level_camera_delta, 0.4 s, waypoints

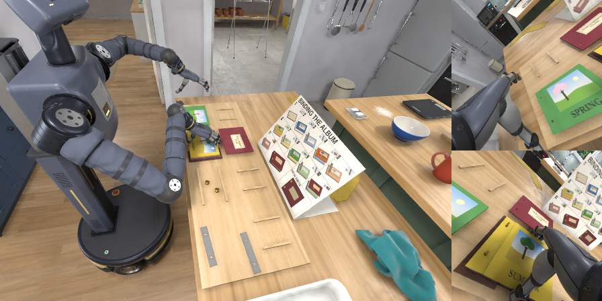R -57 701 744, 1 100 1, 97 -1 22, 96, tips 15 -26 115, 21 117 117, 4 117 119, -13 117 116, -28 109 99. L -136 621 1055, 1 100 0, -97 1 -23, 96, tips 15 35 107, 21 -129 108, 5 -130 109, -13 -130 105, -30 -124 84. Base. Camera 725, 5 71 71, 100 -7 0

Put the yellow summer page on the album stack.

R500500500t500497499i500502498m500502499r500502498l500502498 L500500500500500500500t500500500m500500500r500500500l500500500 B500500500
